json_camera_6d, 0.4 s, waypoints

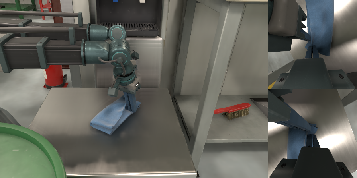R -5 71 768, 15 74 65, 85 24 -46, 4. L -8 33 793, 21 97 14, -84 11 53, 3. Camera 909, 3 -85 -52
{"right": {"position": [-0.005, 0.071, 0.768], "rotation": [0.498, -0.628, 0.598, 0.854, 0.235, -0.464], "gripper": 0.004}, "left": {"position": [-0.008, 0.033, 0.793], "rotation": [-0.499, 0.225, -0.837, -0.841, 0.108, 0.530], "gripper": 0.003}}

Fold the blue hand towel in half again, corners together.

{"right": {"position": [-0.005, 0.071, 0.767], "rotation": [0.497, -0.627, 0.600, 0.855, 0.234, -0.464], "gripper": 0.007}, "left": {"position": [-0.008, 0.030, 0.791], "rotation": [-0.527, 0.256, -0.810, -0.807, 0.148, 0.572], "gripper": 0.005}}
